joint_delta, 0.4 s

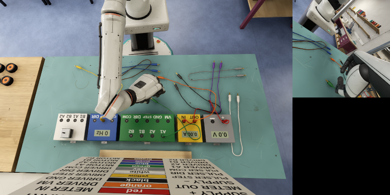R joints 9 51 61 -13 131 153, 643 44 77, 5 34 -94, -78 59 18, 4, tips 24 48 155, 25 86 157, 9 62 106, -14 57 93, -31 56 84. Torso joints 495. Base. Camera 896 23 774, -32 -2 -95, 7 100 -5

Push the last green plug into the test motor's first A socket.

R452561401367573553499t500500500i500500500m500500500r500500500l500500500 B500500500
